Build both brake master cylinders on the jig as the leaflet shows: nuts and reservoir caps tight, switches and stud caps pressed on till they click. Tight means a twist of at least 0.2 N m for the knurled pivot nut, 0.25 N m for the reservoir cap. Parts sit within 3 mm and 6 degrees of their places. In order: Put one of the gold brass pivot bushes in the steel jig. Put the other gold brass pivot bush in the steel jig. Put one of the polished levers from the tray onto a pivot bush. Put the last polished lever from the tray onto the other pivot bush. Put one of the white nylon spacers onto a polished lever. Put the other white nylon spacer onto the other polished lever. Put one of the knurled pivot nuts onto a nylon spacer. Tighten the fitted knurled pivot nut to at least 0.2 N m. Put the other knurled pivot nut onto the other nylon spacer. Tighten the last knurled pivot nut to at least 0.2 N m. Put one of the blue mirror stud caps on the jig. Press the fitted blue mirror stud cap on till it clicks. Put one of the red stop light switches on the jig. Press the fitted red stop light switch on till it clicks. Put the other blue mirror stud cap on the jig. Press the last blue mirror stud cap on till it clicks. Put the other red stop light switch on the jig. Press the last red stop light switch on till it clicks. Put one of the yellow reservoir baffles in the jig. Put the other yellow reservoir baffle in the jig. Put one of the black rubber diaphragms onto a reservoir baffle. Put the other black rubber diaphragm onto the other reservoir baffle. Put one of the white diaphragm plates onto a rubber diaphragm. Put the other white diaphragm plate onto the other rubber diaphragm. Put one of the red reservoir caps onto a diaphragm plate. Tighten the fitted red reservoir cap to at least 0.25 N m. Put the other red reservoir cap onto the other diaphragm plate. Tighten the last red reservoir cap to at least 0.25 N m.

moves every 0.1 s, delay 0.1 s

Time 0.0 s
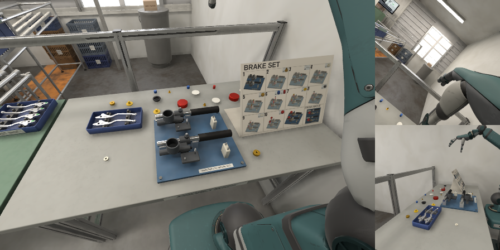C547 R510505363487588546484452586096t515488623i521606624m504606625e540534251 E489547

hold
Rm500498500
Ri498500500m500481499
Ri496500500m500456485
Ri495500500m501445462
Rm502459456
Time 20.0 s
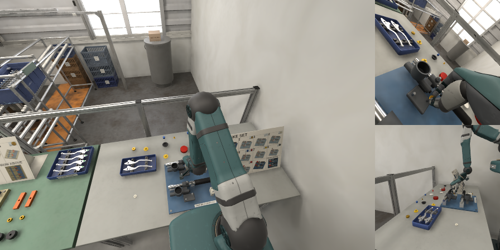C547 R499715359500600500466500594000t515537624i516557626m506544568e511575337 E489547

R501506500
R500505500
R500505500
R500506500
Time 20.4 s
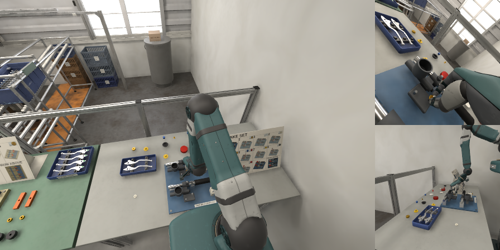C547 R499717359500600500466500594000t515537624i516557626m506544568e511577338 E489547

R501506500
R500505500
R500504500
R500504500
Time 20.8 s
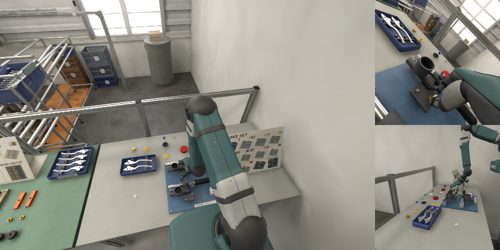C547 R499720359500600500466500594000t515537624i516557626m506544568e510579340 E489547

hold
hold
hold
Rt501503500i501496499
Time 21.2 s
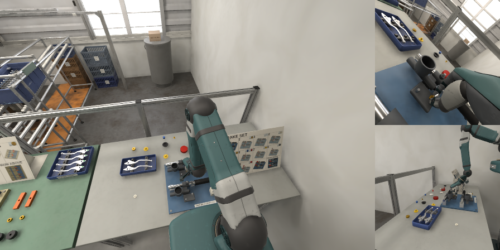C547 R499721359500600500466500594000t515537624i516557626m506544568e510580340 E489547

Rt500501500i500499500
Rt500499500i500501500
Rt500497500i500503500
Rt500495500i499505500
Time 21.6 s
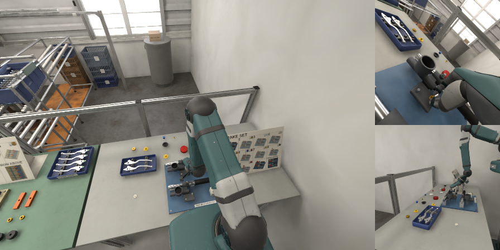C547 R499721359500600500466500594002t515534625i516559626m506544568e510580340 E489547

Rt500493499i499508499m500500502
Rt500496499i499506499m500499503
R500500500t500498500i499506500m500499504
R500499500m500499503
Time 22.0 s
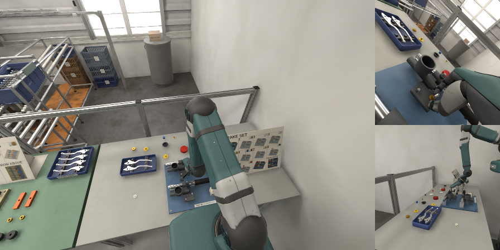C547 R499721359500600500466500594009t515530624i515564625m507543571e510580340 E489547

R500489500m500500502
R500477501m500501502
R498465504501500501500i500499500
R496460512502500501500t500499500i500499500
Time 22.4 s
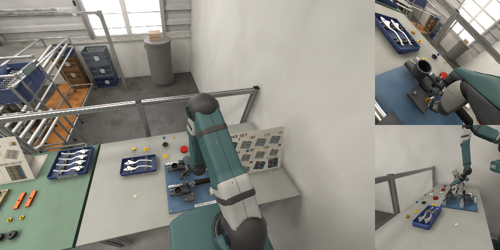C547 R499710361500600501466499594011t515529625i515566625m507544574e512571335 E489547

R491468526502500501500
R487480538502500501500
R485492546
R485500548501500500500
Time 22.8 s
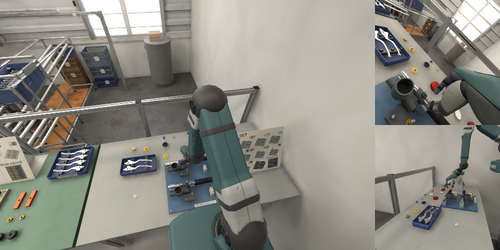C547 R493702377499600503467497594011t515529625i515566625m507544574e514564331 E489547

R485504548
R485506547
R486507547501501501500
R486508547
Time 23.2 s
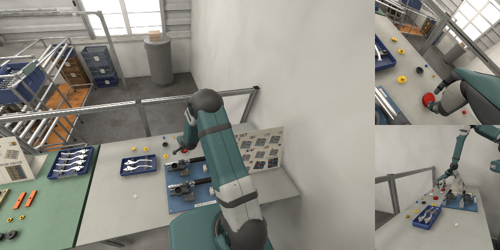C547 R487705397499600503467496594011t515528625i515566625m507544574e513572336 E489547

R487510547
R487512547
R487514547500501500500
R487516547499501500500
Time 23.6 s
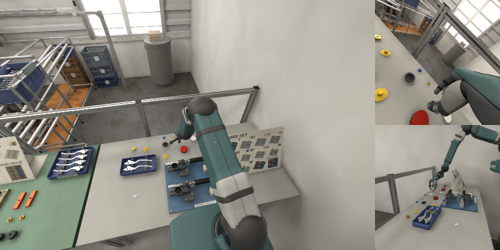C547 R482710415499600503468497595011t515528625i515566625m507544574e511584342 E489547

R487517547499500499500
R487517545499500499500
R489515539499500500500
R491514532499501500500
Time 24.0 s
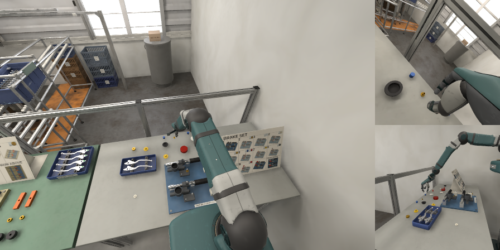C547 R476717435500600500468500595011t515528625i515566625m507544574e509602347 E489547

R495513520
R498513510501500500500
R500510504
R501507501
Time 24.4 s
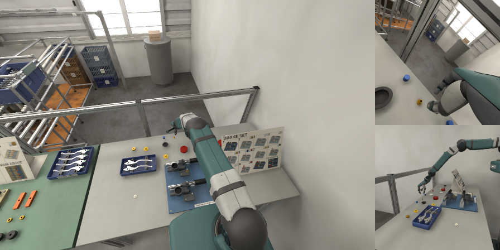C547 R475722439500600500468500595011t515528625i515566625m507544574e509613349 E489547

hold
hold
R500500500
hold
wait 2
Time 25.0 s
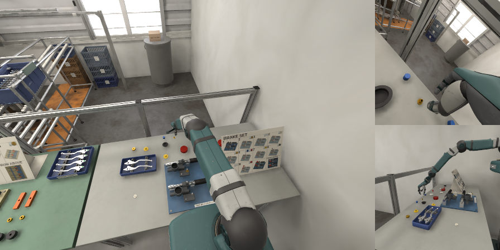C547 R475723439500600500468500595011t515528625i515566625m507544574e509613349 E489547

R496511498500499500500
R492521497
R493523498500499500500
R497519500
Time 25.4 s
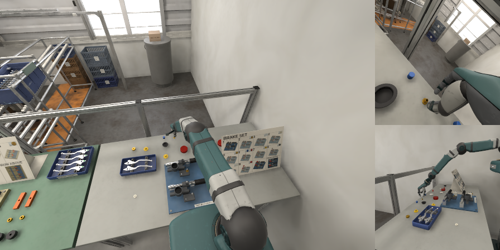C547 R473730438500600500467500594011t515528625i515566625m507544574e508620348 E489547

R500514500
R500511500
R500507500
R500504500
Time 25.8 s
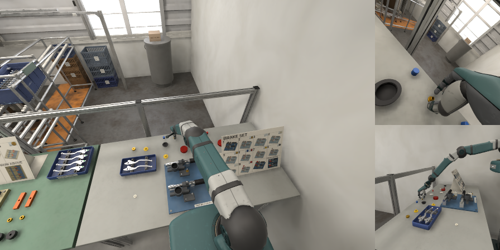C547 R473734438500600500467500594011t515528625i515566625m507544574e508626348 E489547

hold
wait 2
R501501500
hold
R500500500
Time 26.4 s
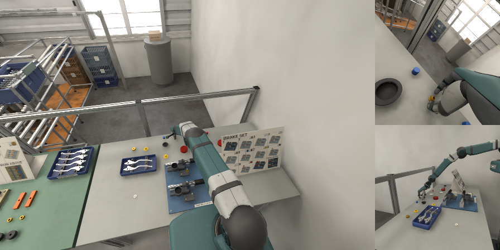C547 R473735438500600500467500594011t515528625i515566625m507544574e508626348 E489547

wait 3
R499500499
hold
R500499499
hold
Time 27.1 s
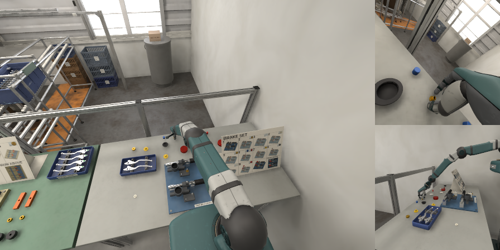C547 R473735438500600500467500594011t515528625i515566625m507544574e508626348 E489547

hold
hold
Rt500506500i500495500
hold
Ri501494500
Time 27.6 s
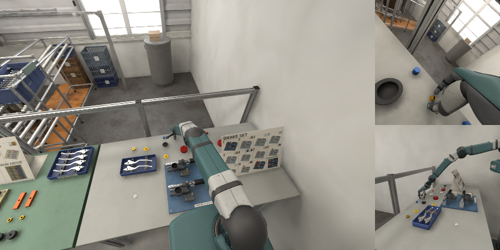C547 R473735438500600500467500594006t515532625i515562626m507544574e508626348 E489547

Rt500505500i501494500
Rt500505500i501494500
Rt500505500i501494500
Rt500502499i500497499
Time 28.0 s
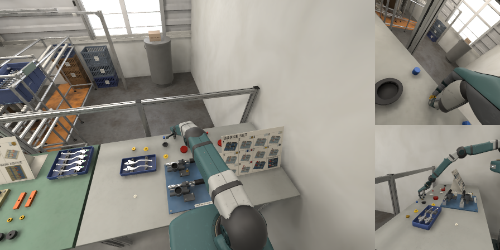C547 R473735438500600500467500594000t515536625i516557626m507544574e508625348 E489547

Rt501504498i501495498m500500498
R500500500m500500497
R500498500t501507498i501494498m500500497
R500497500m500500497
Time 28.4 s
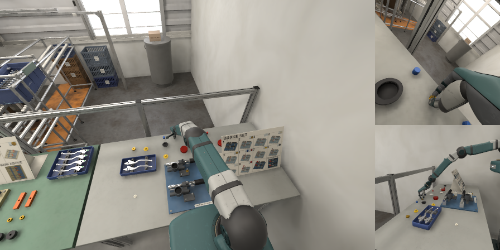C547 R473735438500600500467500594000t515536624i516556626m507544572e508625348 E489547

hold
hold
hold
R501488500t500506499m500500498
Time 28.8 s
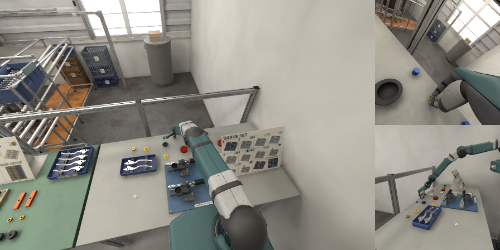C547 R473734438500600500467500594000t515537624i516556626m507544570e508625348 E489547

R503476497501500500500
R512471485501501501500
R522473471501502501500
R527473463500502500500
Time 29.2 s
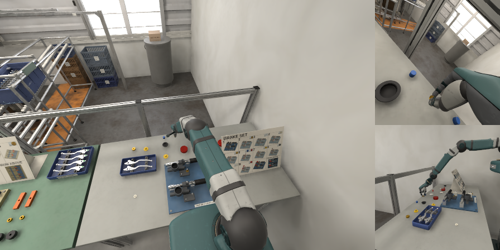C547 R479722430499600502469498595000t515537625i516556626m507544568e509607348 E489547

R528474461499502500500
R527476461498503500500
R527478460497503499500
R528481458497502499500
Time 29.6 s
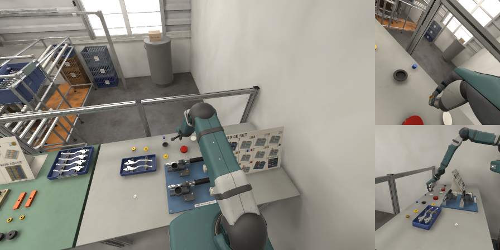C547 R489713415499600501472499596000t515537625i516556626m507544568e514586344 E489547

R528484457497503499500
R529484459498503499500
R531484461499504499500
R533483461499505500500
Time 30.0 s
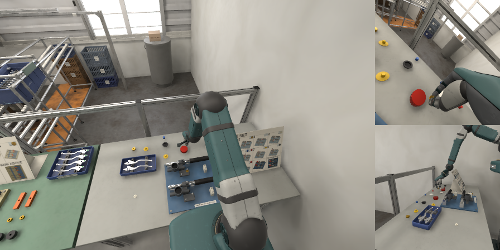C547 R501706398500600499477501597000t515537625i516556626m507544568e519572338 E489547

R533483462500505500500
R528484468500505500500
R522487476500504500500
R513493487
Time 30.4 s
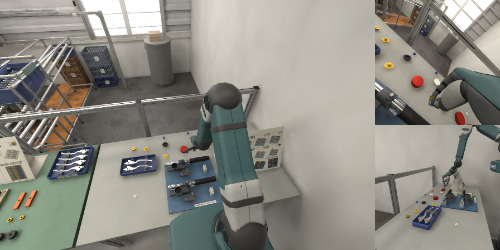C547 R512699384499600500484500599000t515537625i516556626m507544568e525562332 E489547

hold
hold
hold
R501500500 B499500500
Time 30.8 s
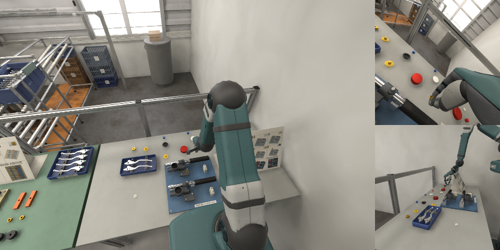C547 R513699383500600500484500599000t515537625i516556626m507544568e526561331 E489547

B491500502
B476500506
B461500510
B451499512
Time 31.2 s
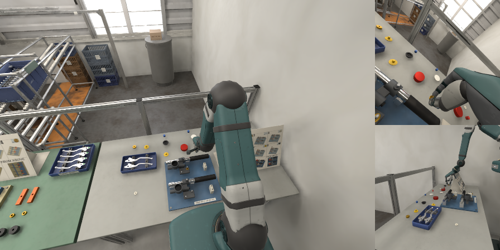C547 R514699382500600500484500599000t515537625i516556626m507544568e526561330 E489547

B447499513
B452500511
B463500508
B479500506
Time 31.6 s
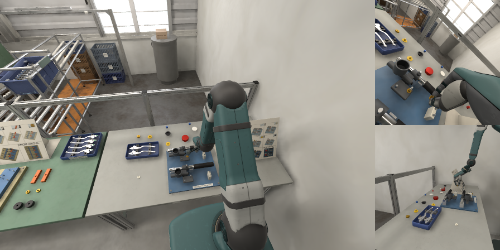C547 R513698384500600500484500599000t515537625i516556626m507544568e526561332 E489547

hold
hold
hold
Rt502507498i501495499
